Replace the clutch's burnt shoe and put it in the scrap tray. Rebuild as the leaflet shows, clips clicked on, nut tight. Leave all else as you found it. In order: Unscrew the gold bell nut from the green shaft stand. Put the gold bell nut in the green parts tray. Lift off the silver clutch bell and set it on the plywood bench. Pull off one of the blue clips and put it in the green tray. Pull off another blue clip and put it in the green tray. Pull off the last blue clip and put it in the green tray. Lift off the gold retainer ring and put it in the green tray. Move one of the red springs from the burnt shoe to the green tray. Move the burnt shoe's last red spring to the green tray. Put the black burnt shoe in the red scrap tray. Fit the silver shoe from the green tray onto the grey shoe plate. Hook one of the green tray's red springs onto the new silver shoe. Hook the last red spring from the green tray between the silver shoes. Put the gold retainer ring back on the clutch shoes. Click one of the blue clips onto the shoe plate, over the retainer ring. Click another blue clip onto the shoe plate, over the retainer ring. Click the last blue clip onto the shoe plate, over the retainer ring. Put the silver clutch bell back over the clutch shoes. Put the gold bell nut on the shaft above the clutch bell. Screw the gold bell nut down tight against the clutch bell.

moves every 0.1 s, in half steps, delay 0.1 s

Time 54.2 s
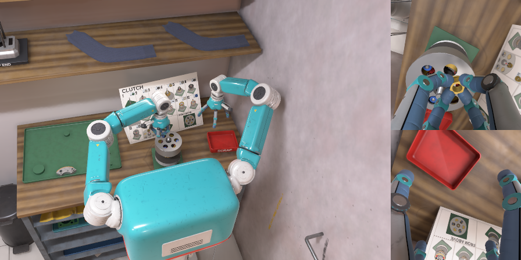C549 R555843571500600500400500497126t500427623i572500623m500572623r428500623e595757519 L486837533500600500401500512011t500514623i513500623m500490622r487500623e430793488

L389512507500498500500
L394528513t500482489i477501485m500516491r524501484
L398542518499498502500i477501485r524501484
L403552521i477501485r524501484
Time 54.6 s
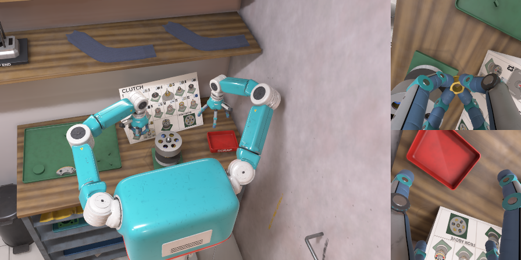C549 R555842571500600500400500497126t500427623i572500623m500572623r428500623e595757519 L462841534500600500401500511011t500514623i513500623m500490622r487500623e412796483

L405554522500498500500i477502485r524501484
L405556522500496500500i477502485m500515491r524502484
L405556522i477502485r525502483
L407558523i477502485r525502483
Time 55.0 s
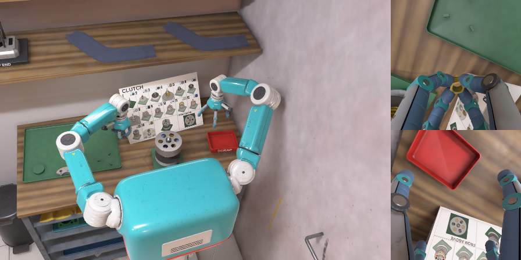C549 R555842571500600500400500497126t500427623i572500623m500572623r428500623e595757519 L441853539500600499400500509011t500514623i513500623m500490622r487500623e403802478

L409558520502498501500i477502485r525502483
L417568518i477502485r525502483
L431576515i477502485r525502483
L456574510i477502486r525502484
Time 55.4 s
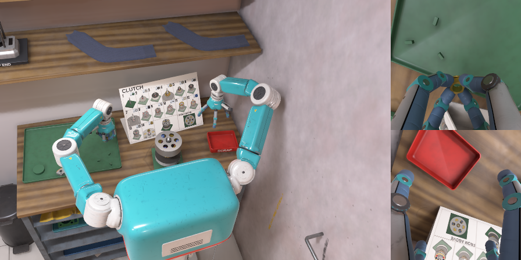C549 R555842571500600500400500497126t500427623i572500623m500572623r428500623e595757519 L421867544500600500400500508011t500514623i513500623m500490622r487500623e400809475

L478568505i477502486m500515492r525502484
L492548502i477502486r525502484
L498530499i477502486r525502484
L501516498i477502486r525502484
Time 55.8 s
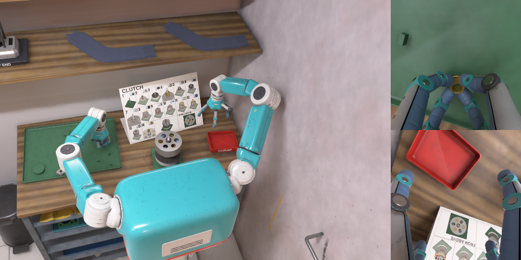C549 R555842571500600500400500497126t500427623i572500623m500572623r428500623e595757519 L415882546500600500400500508011t500514623i513500623m500490622r487500623e402817476

L501512498i477502485r525502483
Li477502485r525502483
L501500498i477502486m500514492r525502484
Li477503486r525502484
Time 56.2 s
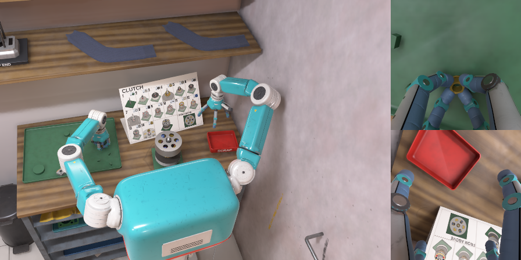C549 R555842571500600500400500497126t500427623i572500623m500572623r428500623e595757519 L415885546500600500400500508011t500514623i513500623m500490622r487500623e402818476

Li477503486r525503484
Lt500486492i482502490m500511494r519502488
L501498498t500495498i494501497m500504498r507501497
L501496498t500501500i501500500m500499500r499500500
Lt500502500i502500500m500498500r498500500
Lt500503500i503500500m500497500r497500500
L499488497t500504500i504500500m500496500r496500500
L499480497t500507500i508500500m500491501r492500500
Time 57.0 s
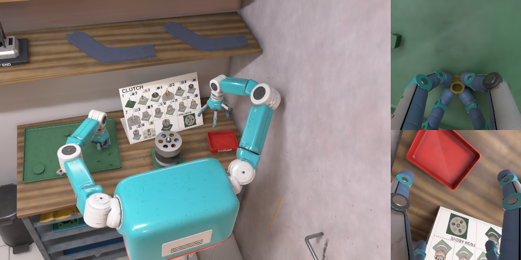C549 R555842571500600500400500497126t500427623i572500623m500572623r428500623e595757519 L415885546500600500400500508016t500517623i516500623m500488622r485500623e402818476

L500474500t500504500i506500500m500491501
L501470498r495500500
L501458498r498500500
L501446498
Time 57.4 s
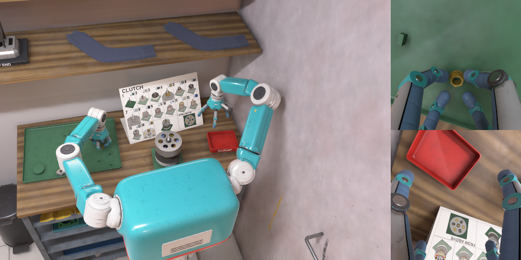C549 R555842571500600500400500497126t500427623i572500623m500572623r428500623e595757519 L415880546500600500400500508030t500523623i522500623m500479623r478500623e401816475

L501448498
L501458498
L501476498
hold
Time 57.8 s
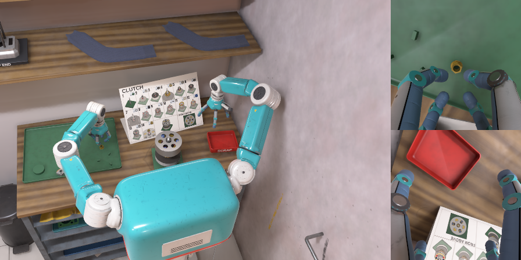C549 R555842571500600500400500497126t500427623i572500623m500572623r428500623e595757519 L415870546500600500400500508032t500523623i522500623m500478623r477500623e400811475

hold
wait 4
L500498500
hold
hold
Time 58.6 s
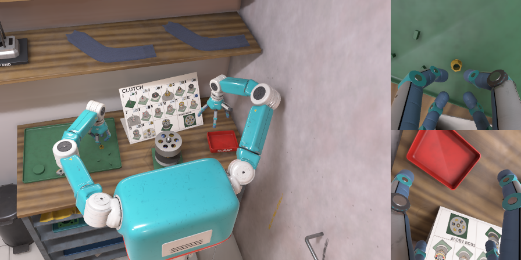C549 R555842571500600500400500497126t500427623i572500623m500572623r428500623e595757519 L415870546500600500400500508032t500523623i522500623m500478623r477500623e400810475

hold
Lt500505501i505500501m500495501r496500501
Lt500526504i526500504m500474504r474500504
Lt500557496i557500496m500443496r443500496
Lt500569480i569500482m500431482r431500482
Lt500557472i558500473m500442473r442500473
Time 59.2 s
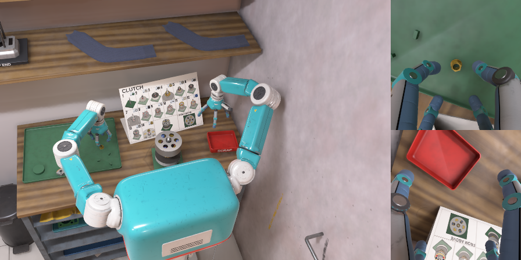C549 R555842571500600500400500497126t500427623i572500623m500572623r428500623e595757519 L415870546500600500400500508079t500548627i545500628m500455628r455500628e400810475

Li536500475m500464475r464500475
Lt500513488
hold
hold
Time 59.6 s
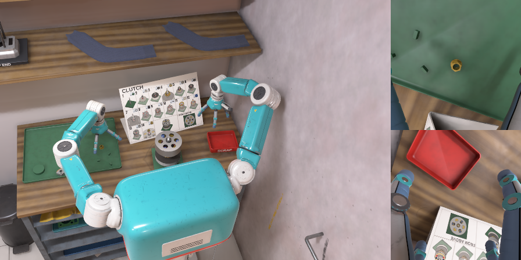C549 R555842571500600500400500497126t500427623i572500623m500572623r428500623e595757519 L415870546500600500400500508126t500603601i601500603m500399603r399500603e400810475

hold
L509476497500508500500t500494505i491500508m500509508r509500508
L520454494500516500500t500488510i488500511m500512511r512500511
L533432493500528500500t500490508i489500509m500511509r511500509
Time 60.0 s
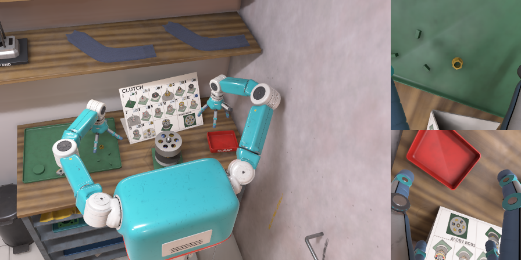C549 R555842571500600500400500497126t500427623i572500623m500572623r428500623e595757519 L416867546500600500401500512126t500599605i600500605m500400605r400500605e400810475

L544424490500536500500t500499499i496500502m500504502r504500502
L563428488500542500500t500505494i502500498m500499498r499500498
L581438485498544499500t500504495i508500493m500492493r492500493
L594450484498544499500t500495502i515500485m500485485r485500485
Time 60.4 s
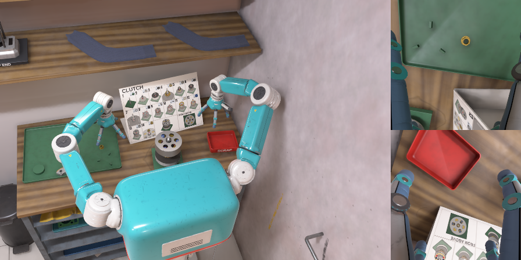C549 R555842571500600500400500497126t500427623i572500623m500572623r428500623e595757519 L428852544500600500408500539126t500593611i590500614m500410614r410500614e400802476

L596458484500544500500t500492505e533488519
L597460482500544500500t500494505
L597462482500544500500t500496503
L599462483500544500500t500496503
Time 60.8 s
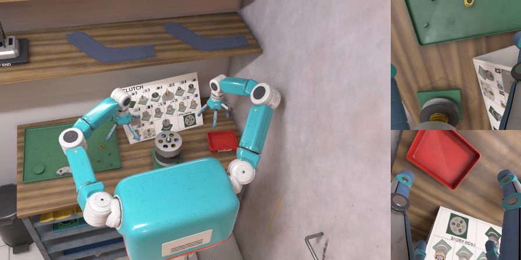C549 R555842571500600500400500497126t500427623i572500623m500572623r428500623e595756519 L448843541500600500426500567126t500586615i601500604m500399604r399500604e407798480

L599464483500544500500t500498501i501500499m500499499r499500499
L600472481500544500500t500493504i496500505m500504505r504500505
L602480482500544500500t500498501i496500503m500503503r504500503
L605488482498544499500i489500508m500510508r510500508
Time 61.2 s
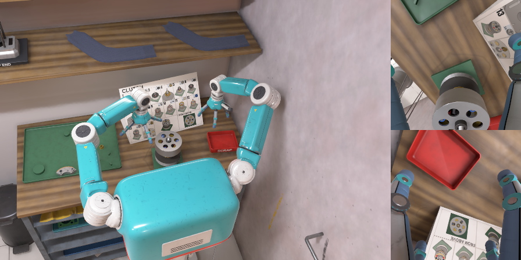C549 R555842571500600500400500497126t500427623i572500623m500572623r428500623e595756519 L470837537499600500452500588126t500581618i600500605m500400605r400500605e419794485

L603494481499544497500i489500508m500510507r511500508
L595496483501540498500t500501500i487500509m500511507r513500509
L584498485500536500500i490500507m500510506r511500507
L566498490500528500500t500498501i498500501m500501501r501500500
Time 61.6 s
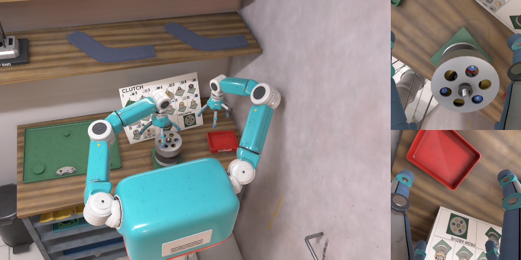C549 R555842571500600500400500497126t500427623i572500623m500572623r428500623e595756519 L491836534500600500482500598126t500582618i587500614m500412613r413500614e434793488

L548498493500520500500t500489505i487500506m500513506r512500505
L523496494503510499500t500499500i497500501m500502501r502500501
Lt500496502i488500506m500511505r511500506
L498496499500500500500t500506497i503500499m500499500r498500500
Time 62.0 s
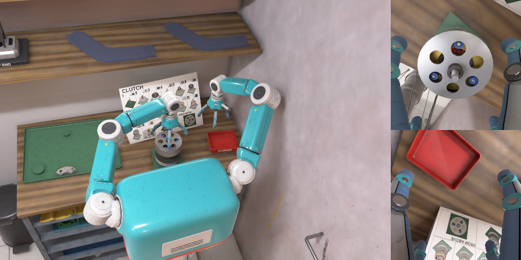C549 R555843571500600500400500497126t500427623i572500623m500572623r428500623e595756519 L500836532500600500495500600126t500576620i579500619m500419618r420500618e443792489

Lt500499501i497500502m500504503r503500502
Lt500505498i505500498m500497499r496500498
L501498498t500501500i501500500m500500501r499500500
L502512497r499500500
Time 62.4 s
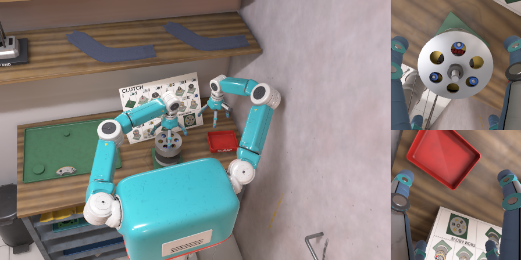C549 R555843571500600500400500497126t500427623i572500623m500572623r428500623e595756519 L500837532500600500495500600126t500579619i579500619m500421619r421500619e443792489

L502530497
L502538497
L502536497
L499536497
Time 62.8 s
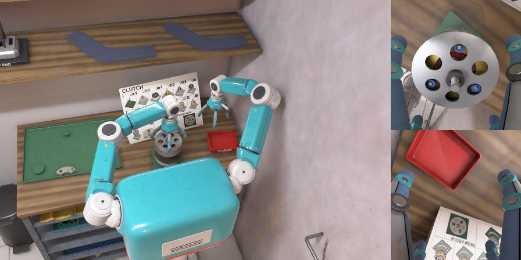C549 R555843571500600500400500497126t500427623i572500623m500572623r428500623e595756519 L500843532500600500495500600126t500580619i579500619m500420619r420500619e443795489

L499536497
L501536498
L501530498
L501516498
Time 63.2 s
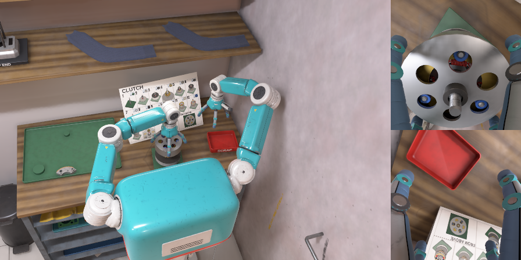C549 R555842571500600500400500497126t500427623i572500623m500572623r428500623e595756519 L500852532500600500495500600126t500580619i579500619m500420619r420500619e442800489

hold
hold
hold
Lt500495503i496500503m500506503r505500503
Lt500494503i495500503r506500503
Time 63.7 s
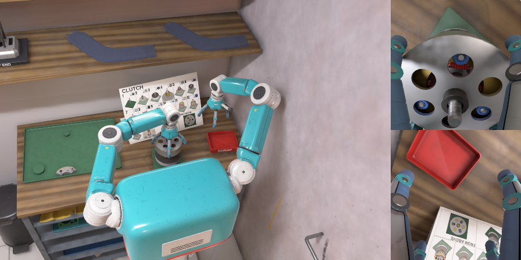C549 R555842571500600500400500497126t500427623i572500623m500572623r428500623e595756519 L500854532500600500495500600126t500580619i579500619m500421620r420500619e442802489

Li494500503m500506503r506500503
Lt500501499i499500500m500501500r506500502
L501498498t500498501i491500504m500506503r506500503
Lt500488504i476500507m500521506r520500506
Lt500477506i461500508m500536507r535500506
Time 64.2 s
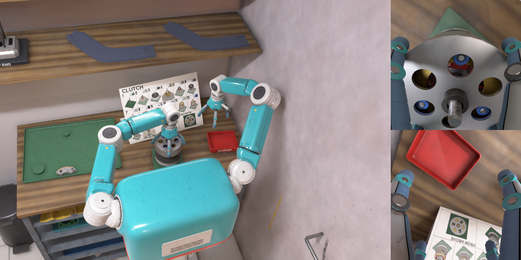C549 R555842571500600500400500497126t500427623i572500623m500572623r428500623e595756519 L500853532500600500495500600126t500576621i576500621m500425622r426500622e442801489

Lt500475505i457500506m500540505r541500505
hold
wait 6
L501494498
L501486498
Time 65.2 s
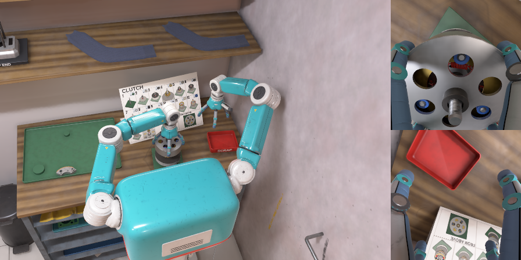C549 R555842571500600500400500497126t500427623i572500623m500572623r428500623e595756519 L500853532500600500495500600126t500571622i571500623m500431623r431500623e442801489

L501476498
L501464498
L499452497
L499440497
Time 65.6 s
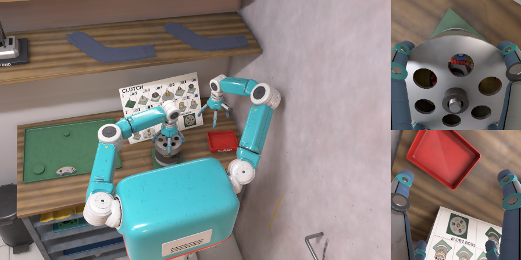C549 R555842571500600500400500497126t500427623i572500623m500572623r428500623e595756519 L500849532500600500495500600126t500571622i571500623m500431623r431500623e442800489

L501436498
L501440498i462501505m499535504r537501504
L501446498i462501505m499535504r537501504
L501452498i463501505m499535504r537501504
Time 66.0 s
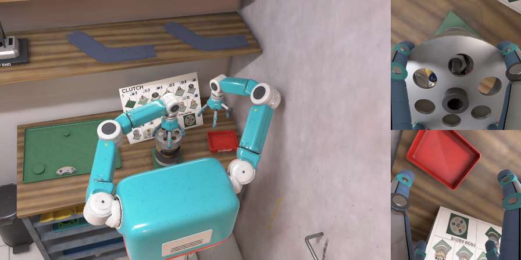C549 R555842571500600500400500497126t500427623i572500623m500572623r428500623e595756519 L500837532500600500495500600126t500571622i571500623m500431623r431500623e443793489

L499470497i463501505m498535504r537501504
Li463501505m498535504r537501504
Li463501505m498535504r537501504
Li463501505m498535504r537501504
L498492496i463501505m498535504r537501504
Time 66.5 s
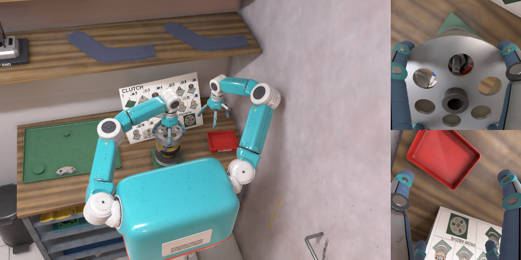C549 R555842571500600500400500497126t500427623i572500623m500572623r428500623e595756519 L500833532500600500495500600126t500571622i571500623m500431623r432500623e443790489

L482492484i463501505m498535504r537501504
L460492470i463501505m498535504r537501504e443512496
Re500502500 L438494453i463501505m498535504r537501504
L421494442i463501505m498535504r537501504
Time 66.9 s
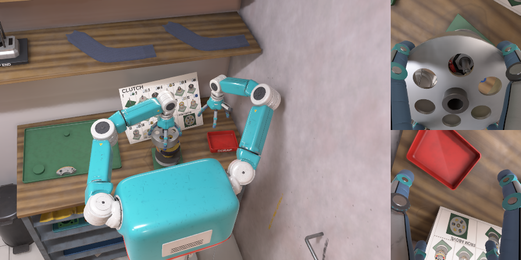C549 R555843571500600500400500497126t500427623i572500623m500572623r428500623e595757519 L494833528500600500495500600126t500571622i571500623m500431623r432500623e437791489

L413492436i463501505m498535504r537501504
L409502431t499478505i463501505m498535504r537501504
L409510434498500499500t499478505i463502505m497535504r537502504e393502455
L414526437t499478505i463502505m497534504r537502504e407502452
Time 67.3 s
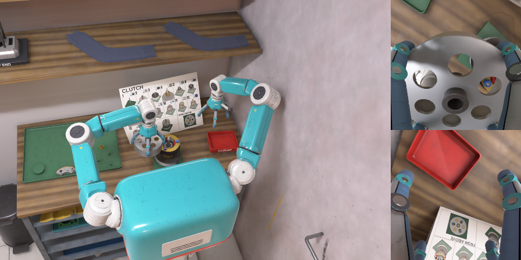C549 R555842571500600500400500497126t500427623i572500623m500572623r428500623e595757519 L475834515500600501495499600126t500571622i571500623m500431623r432500623e414793483

L434552448t499478505i463502505m497534504r537502504
L456580462t499478505i463502505m497534504r537502504
L478592483t499478505i463502505m497534504r537502504
L491602492t499478505i463502505m497534504r537502504
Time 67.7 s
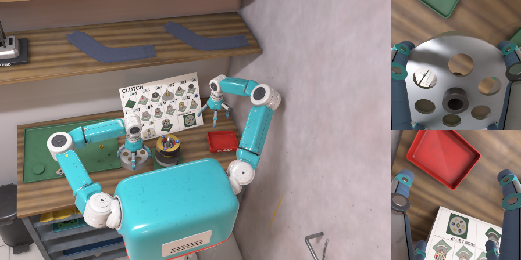C549 R555842571500600500400500497126t500427623i572500623m500572623r428500623e595757519 L462849505500600500495500600126t500571622i571500623m500431623r432500624e397798474

L500602496t499478505i463502505m497534504r537502504
L502596497t499478505i463502505m497534504r537502504
L502580497t499478505i463502505m497534504r537502504
L501558498t499478505i463502505m497534504r537502504
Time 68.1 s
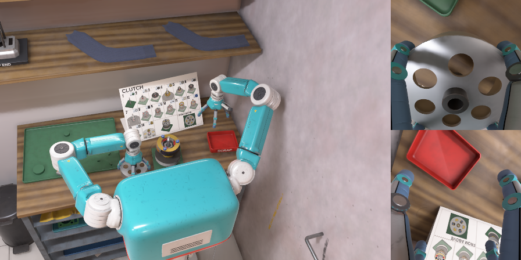C549 R555842571500600500400500497126t500427623i572500623m500572623r428500623e595757519 L461872505500600500495500600126t500571622i571500623m500431623r432500623e397812473

L501536498t499478505i463502505m497534504r537502504
L502520497t499478505i464502505m497534504r537502504
L501510498t499478505i464502505m496534504r537502504
L501504498t499478505i464502505m496534504r537502504
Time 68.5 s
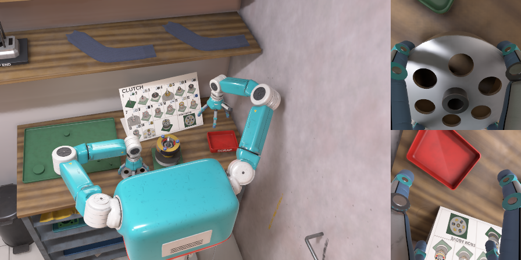C549 R555842571500600500400500497126t500427623i572500623m500572623r428500623e595757519 L461881505500600500495500600126t500571622i571500623m500431623r432500623e397818473

L501498498t499478505i464502505m496534504r537502504
Lt499478505i463503505m496534504r537503504
Lt499478505i464503505m496534504r537503504
Lt499478505i464503505m496534504r538503504
L499502497t499484505i473502506m497526505r528502505
Lt500495502i491501503m499509503r509501503
L499500497t500501500i500500501m500500501r499500500
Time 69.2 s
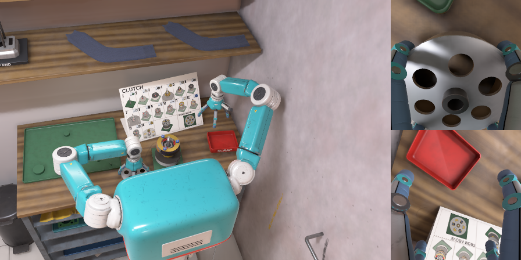C549 R555842571500600500400500497126t500427623i572500623m500572623r428500623e595757519 L461882505500600500495500600126t500572622i571500622m500431623r431500623e398819473

L501498498t500501500i501500501m500498501r498500501
Lt500502500i501500500m500499500r498500500
L499496497t500502499i501500500m500499500r499500500
L499494497t500508495i506500496m500493495r493500495
L501488498t500508495i507500495m500491494r491500494
L500478500t500506497i506500496m500492495
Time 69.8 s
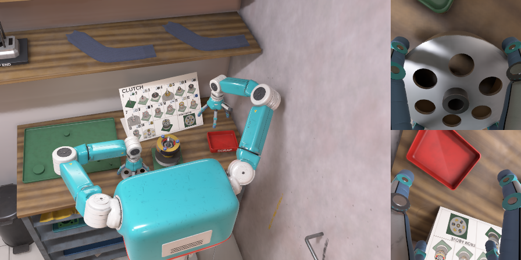C549 R555843571500600500400500497126t500427623i572500623m500572623r428500623e595757519 L461882505500600500495500600126t500578620i578500620m500424622r424500622e397819473

L500466500t500501500i502500499m500497498r497500498
L501460498
L501460498t500498501i499500501m500501501r501500501
L501464498i499500501
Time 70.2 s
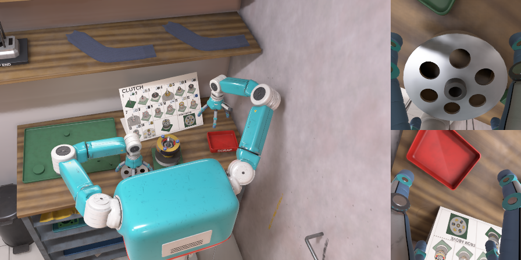C549 R555842571500600500400500497126t500427623i572500623m500572623r428500623e595757519 L461876505500600500495500600126t500583617i583500617m500418617r418500617e397815473

L501476498
hold
hold
hold
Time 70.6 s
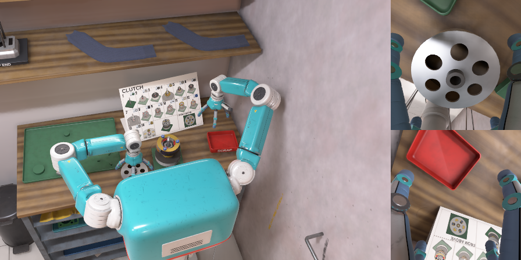C549 R555843571500600500400500497126t500427623i572500623m500572623r428500623e595757519 L461871505500600500495500600126t500582618i582500618m500419618r418500618e397813473

Lr499500500
Lt500497502i504500498m500502502r495500498
Lt500494504i509500494m500506504r490500494
Lt500492505i510500493m500508505r491500494
Li508500494m500507504r491500493
Lt500496502m500505502r494500495
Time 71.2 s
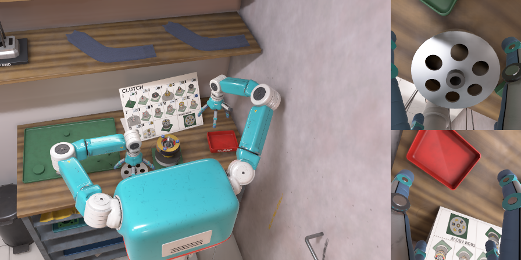C549 R555843571500600500400500497126t500427623i572500623m500572623r428500623e595757519 L461871505500600500495500600126t500575622i590500613m500424622r409500613e397813473

Li503500498r495500496
Li502500499
Li502500499
R498496499 L498496499i502500498 B500500499
R496496500 L497496498 B500500496
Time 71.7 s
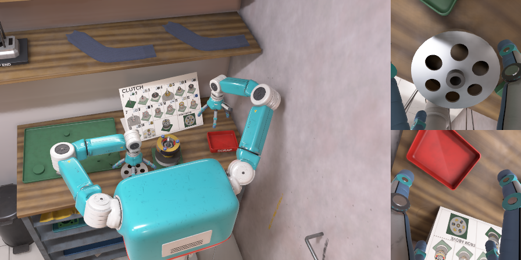C549 R555842571500600500400500497126t500427623i572500623m500572623r428500623e595757519 L461871505500600500495500600126t500572623i595500610m500428623r403500608e397813473

R493496500500498500500 L494496494500498500500 B500500491
R490496501 L494496494 B500500485
R490496501500498500500 L495496492500498500500 B500500481
R484498502500496500500 L494498491500496500500i500500501 B500499480
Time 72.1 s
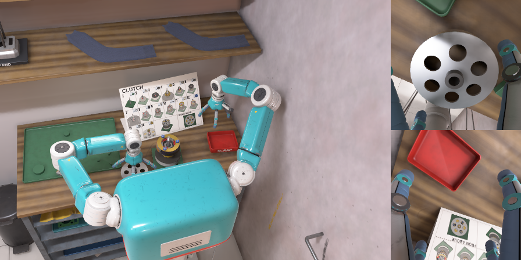C549 R557842570500600500400500499126t500427623i572500623m500572623r428500623e596757518 L462871506500600500496500600126t500572623i596500608m500428623r403500608e396813475

R477498506500494500500 L489498491500494500500 B500498479
R470498509500494500500 L485498490500494500500i500500501 B500497478
R469496508502494501500 L484498487500494500500 B500496479
R469496508502494501500 L485498486500492500500 B500495482
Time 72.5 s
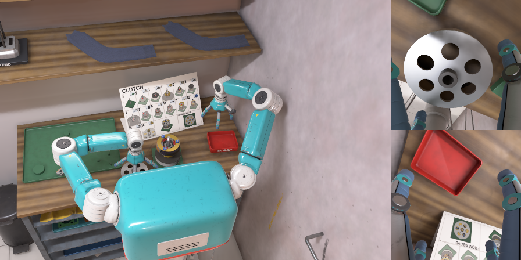C549 R560842569500600499400500501126t500427623i572500623m500572623r428500623e597759515 L464871507500600500499500600126t500572623i596500609m500428623r403500608e396813480

R469498511500492500500 L484496487500492500500i501500499 B500494485
R472498510500492500500 L484496487500494500500 B500494488
R477498506 L488498490500496500500 B500493492
R482496505500496500500e478502508 L491498492500496500500
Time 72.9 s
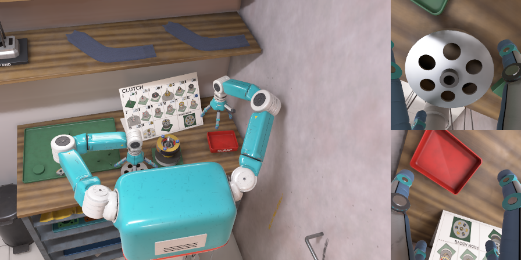C549 R559842570500600500400500500126t500427623i572500623m500572623r428500623e596760513 L463871506500600500498500600126t500572623i595500610m500428623r403500608e395813483

R483496504500496500500 L493496493500496500500
R486496503 L494496494
R492498502500498500500 L496498495500498500500
hold
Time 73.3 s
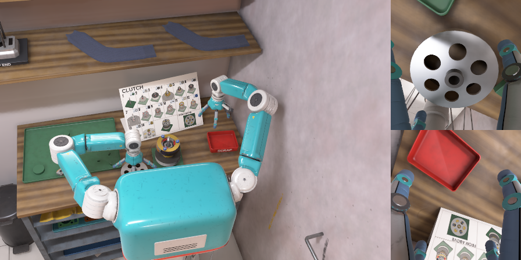C549 R556842570500600500400500498126t500427623i572500623m500572623r428500623e593761514 L462871505500600500496500600126t500572623i595500610m500428623r403500608e394812482

hold
hold
L501472498t500492500m500509500 B500500500
L501444498t500488500m500512500
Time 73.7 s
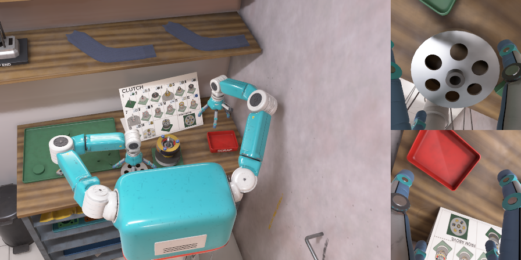C549 R556842571500600500400500498126t500427623i572500623m500572623r428500623e592761514 L462871505500600500495500600126t500572623i595500610m500428623r403500608e393812482

L501418498500498500500t500489500m500512500
L503400502500496500500t500491499i501500499m500511499
L515394510500494500500t500494500m500511500
L535396520499494502500t500495500m500512500
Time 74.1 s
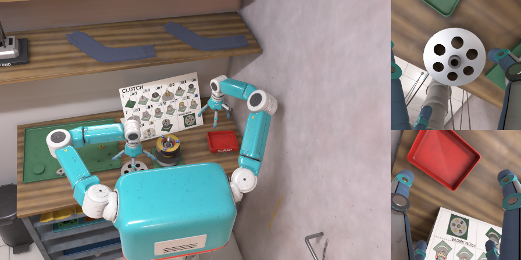C549 R556842571500600500400500498126t500427623i572500623m500572623r428500623e592761514 L462853506501600500493500600102t500558623i595500610m500443623r403500608e393804482

L561420535499494502500t500495500m500512500
L584448547500494500500t500493500m500512497
L594472554500494500500t500492500m500512494
L599484557502494501500t500492500m500513490
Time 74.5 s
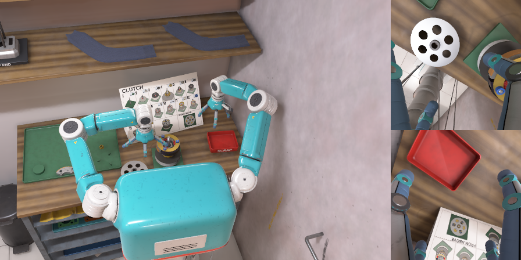C549 R556843571500600500400500498126t500427623i572500623m500572623r428500623e592761514 L477838514500600499489501599080t500551623i595500610m500457622r403500608e406794490

L601492558502494501500t500492499m500512490
L597498556503494499500t500492497m500511494
L592500552503494499500t500491494m500511497
L583500549503496499500t500489491m500507499
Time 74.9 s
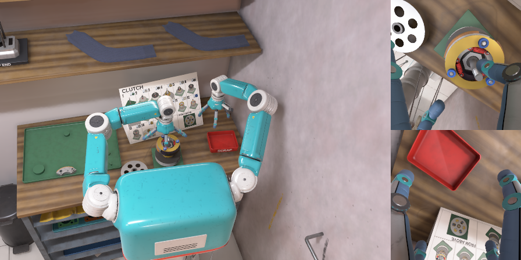C549 R556842571500600500400500498126t500427623i572500623m500572623r428500623e592761514 L498837527500600499484501599056t500541622i595500610m500472612r403500608e430792497

L564506537503496499500t500488491m500506500
L543510525t500490494m500504500
L520506513t500492497
Lt500494499
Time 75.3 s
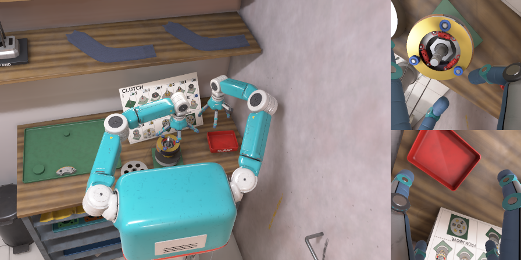C549 R556842571500600500400500498126t500427623i572500623m500572623r428500623e592761514 L510839534500600500482500598035t500528612i595500610m500479612r403500608e448792498

L501498498t500495499
hold
L501500498t500497500i502500498
L502516497
